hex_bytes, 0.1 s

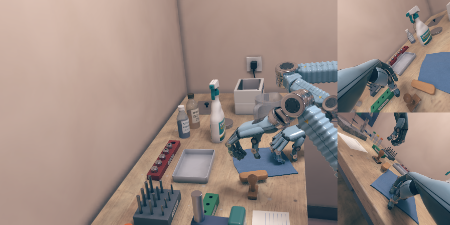R 356 698 1110, -7 100 -1, -100 -7 -7, 30, tips 16 66 126, 25 112 127, 6 113 127, -11 113 122, -27 116 106. L 183 565 951, 5 100 -4, 84 -7 -54, 29, tips 16 -66 126, 25 -112 127, 6 -112 127, -11 -113 122, -28 -116 106. Camera 714, -5 38 92, 99 13 0

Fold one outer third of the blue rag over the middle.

805808812800800800BA6800800800800800800800800800800800800800800800800800800800800800BA9800800800800800800800800800800800800800800800
